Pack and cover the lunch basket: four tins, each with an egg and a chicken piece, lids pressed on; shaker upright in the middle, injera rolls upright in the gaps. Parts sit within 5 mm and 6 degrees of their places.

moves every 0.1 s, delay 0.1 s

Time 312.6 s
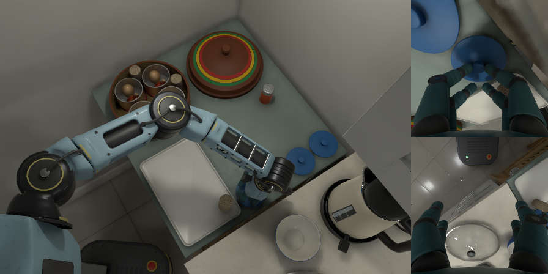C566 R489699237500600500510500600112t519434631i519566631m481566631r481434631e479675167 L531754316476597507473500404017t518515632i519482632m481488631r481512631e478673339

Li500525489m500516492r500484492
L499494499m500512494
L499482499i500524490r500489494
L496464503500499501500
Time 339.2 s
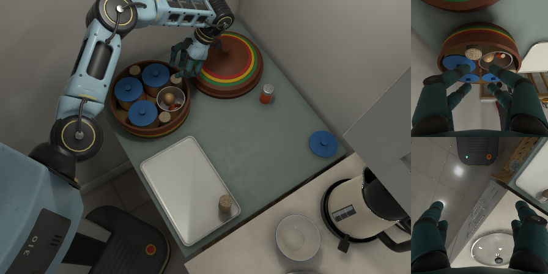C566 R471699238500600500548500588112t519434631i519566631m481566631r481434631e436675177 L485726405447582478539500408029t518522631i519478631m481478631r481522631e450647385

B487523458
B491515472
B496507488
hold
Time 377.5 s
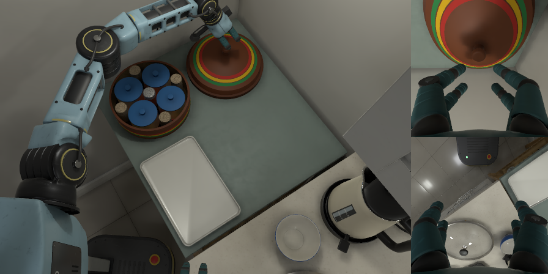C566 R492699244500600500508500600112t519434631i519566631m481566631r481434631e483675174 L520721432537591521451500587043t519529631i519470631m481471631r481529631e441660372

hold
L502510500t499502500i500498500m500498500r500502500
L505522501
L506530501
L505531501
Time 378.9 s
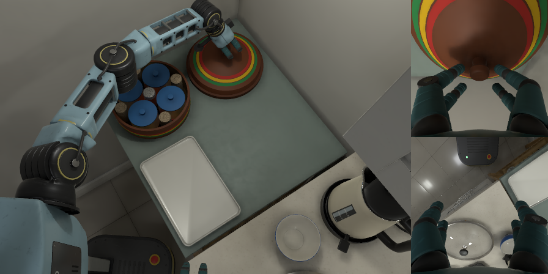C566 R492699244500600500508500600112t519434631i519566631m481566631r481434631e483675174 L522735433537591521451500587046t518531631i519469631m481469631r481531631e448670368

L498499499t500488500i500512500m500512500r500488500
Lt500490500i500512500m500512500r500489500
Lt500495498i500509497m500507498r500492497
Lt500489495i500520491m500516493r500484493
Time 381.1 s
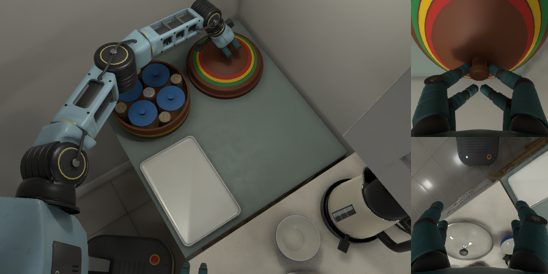C566 R492699244500600500508500600112t519434631i519566631m481566631r481434631e483675174 L522735433537591521451500587027t518522630i519478631m481490627r481510627e448670368

Lt500508500i500491500m500484503r500516503
Lt500502500i500496500m500489502r500511502
Lm500493501
Lr500504501
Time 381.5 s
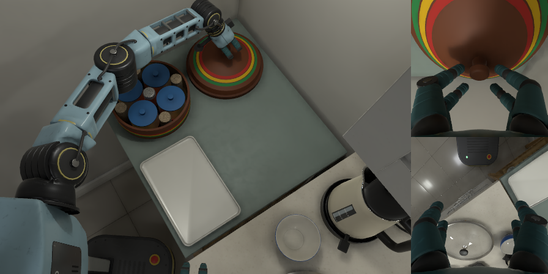C566 R492699244500600500508500600112t519434631i519566631m481566631r481434631e483675174 L522735433537591521451500587046t518532631i519469631m481473630r481527630e448670368

L498496498
L498492498
L497484498
L496476497
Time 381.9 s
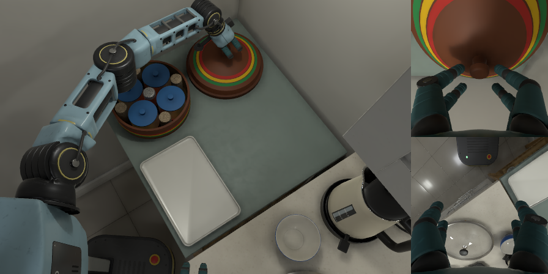C566 R492699244500600500508500600112t519434631i519566631m481566631r481434631e483675174 L522734433537591521451500587046t518531631i519469631m481470631r481530631e448670369

L494469496
L492466495
L492471495
L494482496
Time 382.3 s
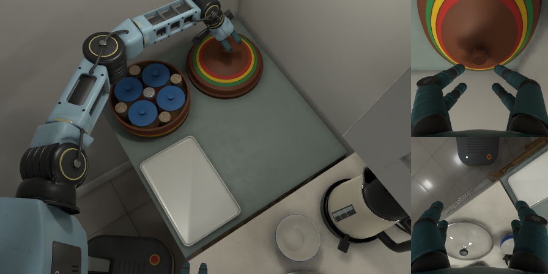C566 R492699244500600500508500600112t519434631i519566631m481566631r481434631e483675174 L521724432537591521451500587046t518531631i519469631m481469631r481530631e443664371

hold
L498497498
hold
hold
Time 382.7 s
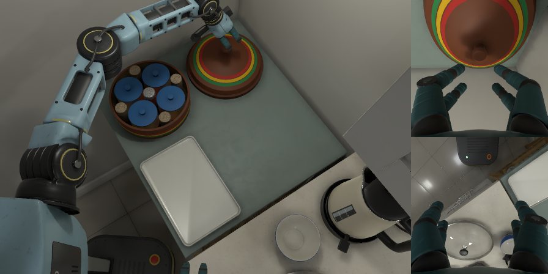C566 R492699244500600500508500600112t519434631i519566631m481566631r481434631e483675174 L520721432537591521451500587046t518531631i519469631m481469631r481530631e441660371

hold
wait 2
L499500499
hold
hold
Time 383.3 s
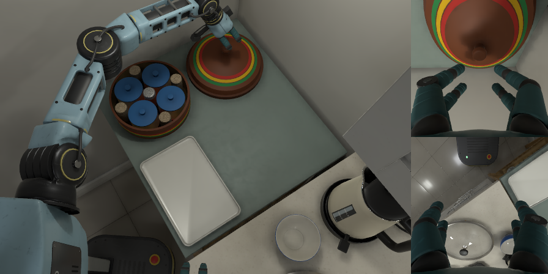C566 R492699244500600500508500600112t519434631i519566631m481566631r481434631e483675174 L520721432537591521451500587046t518531631i519469631m481469631r481530631e441660371

hold
L497499498500486500500
L497499498500473500500
L498499498500474500500
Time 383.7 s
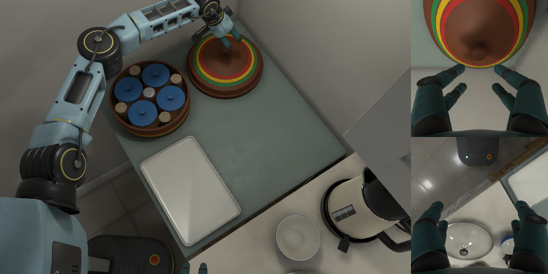C566 R492699244500600500508500600112t519434631i519566631m481566631r481434631e483675174 L520722432535591523445500583046t518531631i519469631m481469631r481530631e441661371

hold
hold
L498499499
hold
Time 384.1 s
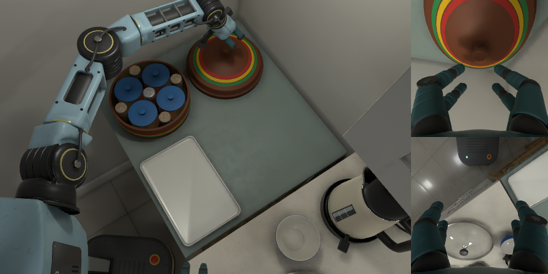C566 R492699244500600500508500600112t519434631i519566631m481566631r481434631e483675174 L520722432530591529430500572046t518531631i519469631m481469631r481531631e441660371

hold
L500510501
L502521503
L503529503
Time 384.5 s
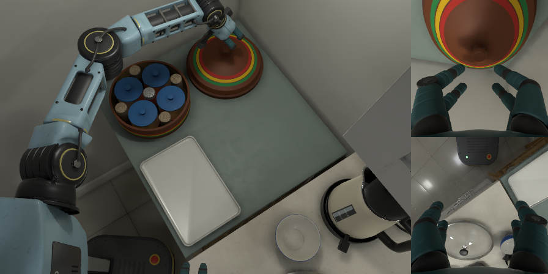C566 R492699244500600500508500600112t519434631i519566631m481566631r481434631e483675174 L520723433530591529430500572046t518531631i519469631m481469631r481531631e442661371

L503530502
L501525500
L500518499
hold
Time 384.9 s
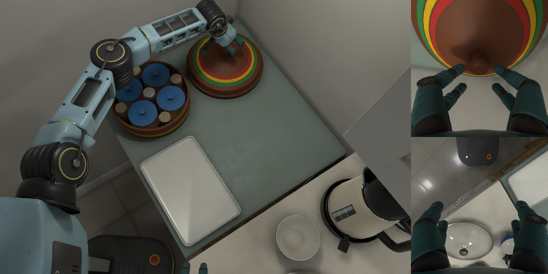C566 R492699244500600500508500600112t519434631i519566631m481566631r481434631e483675174 L522733434530591529430500572046t518531631i519469631m481469631r481531631e446668369

L498503499
hold
hold
hold
L498499498t500495500i500506500m500506500r500494500
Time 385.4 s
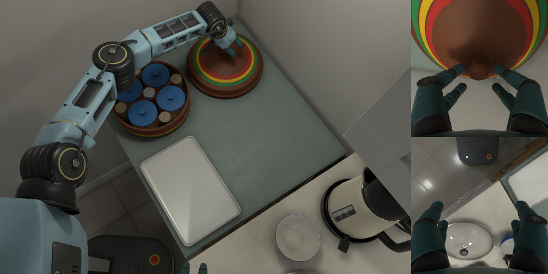C566 R492699244500600500508500600112t519434631i519566631m481566631r481434631e483675174 L522735434530591529430500572046t518531631i519469631m481469631r481531631e447670369

L499500497t500489500i500512500m500512500r500488500
Lt500489500i500512500m500512500r500488500
Lt500489500i500512500m500512500r500488500
Lt500497501i500503500m500503500r500498500
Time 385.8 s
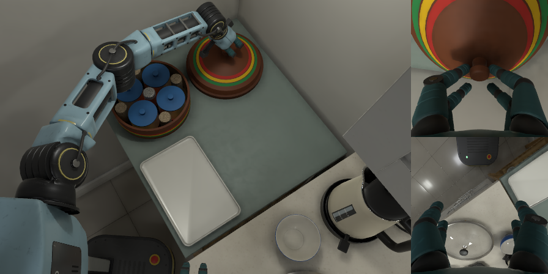C566 R492699244500600500508500600112t519434631i519566631m481566631r481434631e483675174 L522735434530591529430500572025t518520631i519479631m481480631r481520631e447670369

Lt500495498i500508497m500508497r500492497
Lt500488494i500520491m500517491r500482491
Lt500481491i500529485m500526486r500473485
hold
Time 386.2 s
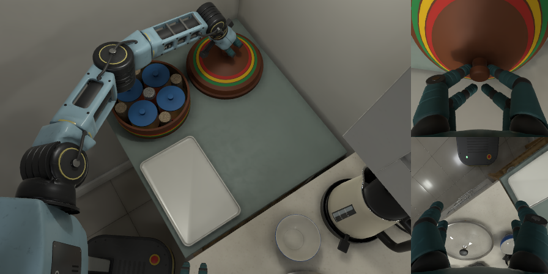C566 R492699244500600500508500600112t519434631i519566631m481566631r481434631e483675174 L522736434530591529430500572020t518518630i519482630m481489628r481511628e447670369

Lt500480491i500531484m500518490r500482490
Lr500482490
Lt500479491i500531483m500518490r500481489
Li500532483m500519489
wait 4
L497497498
hold
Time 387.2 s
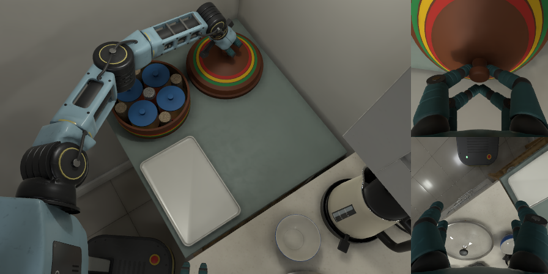C566 R492699244500600500508500600112t519434631i519566631m481566631r481434631e483675174 L522736434530591529430500572017t518517630i519483630m481495626r481505626e447670369

hold
L498497498
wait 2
L498485498
L498472497500501500500
